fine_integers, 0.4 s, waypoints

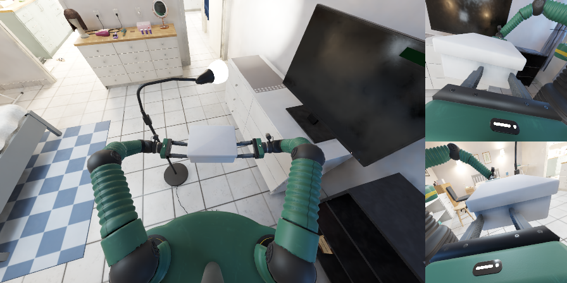R 542 -140 890, 0 98 -18, 100 0 0, 69. L 542 144 890, 0 -98 -18, -100 0 0, 68. Base. Head 0 54. Camera 108 0 1590, 58 0 -82, 0 -100 0
54198,-14011,89010,-13393,-13391,-11163,6866,54161,14378,89010,13390,-13401,11182,6797,0,0,0,-12,9499

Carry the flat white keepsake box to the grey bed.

54076,-13007,89087,-13226,-13463,-11084,6870,54093,13328,89113,13266,-13445,11124,6800,-114,405,320,0,9497
